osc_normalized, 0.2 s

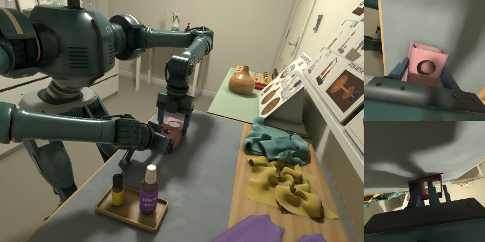R 451 -10 23, -8 83 -55, -100 -9 0, 18. L 429 63 34, 0 0 -100, 97 26 0, 76. Base. Camera 778 -489 412, -44 77 -47, 82 55 14

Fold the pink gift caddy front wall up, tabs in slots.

[0.011, -0.115, 0.046, 0.000, 0.000, 0.000, 0.68, 0.003, 0.002, -0.031, 0.000, 0.000, 0.000, -0.35, 0.000, 0.000, 0.000]
